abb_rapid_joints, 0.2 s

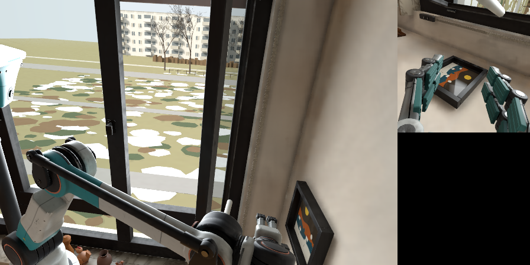R joints 64 33 97 -122 -97 -4, 525 -516 1655, 70 48 -53, 44 29 85, 70. Torso joints 480. Camera 65 -765 2145, 60 71 -38, 78 -62 6
MoveAbsJ [63.5,32.9,96.9,-122.3,-96.7,-4.0], vmax, fine, tool0;
g_MoveTo 69.6;
Set_torso [480.0];

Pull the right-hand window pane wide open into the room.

Stop;
